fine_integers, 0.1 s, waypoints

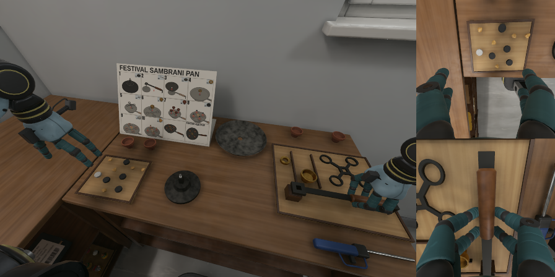R 438 -380 55, 0 0 -100, -100 0 0, 17, tips 19 -15 131, 19 18 131, -19 19 131, -19 -15 130. L 343 454 166, 0 0 -100, 0 -100 0, 112, tips 19 66 131, 19 -66 131, -19 -66 131, -19 66 131. Base. Head 12 45. Camera 132 17 525, 69 15 -71, 21 -98 0
43786,-37952,5476,22187,-22224,-40,1710,1862,-1484,13051,1857,1846,13089,-1857,1856,13084,-1857,-1497,13041,34284,45394,16612,31407,3,-37,11170,1857,6605,13107,1857,-6611,13103,-1857,-6611,13103,-1857,6605,13106,0,0,0,2101,7838

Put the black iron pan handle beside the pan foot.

43765,-37979,8573,22213,-22252,-19,283,1857,1304,11509,1857,-2275,10410,-1857,-2229,10417,-1857,2214,10493,34258,45450,16593,31406,2,-16,11170,1857,6605,13107,1857,-6611,13103,-1857,-6611,13103,-1857,6605,13106,-5,5,2,2165,7841
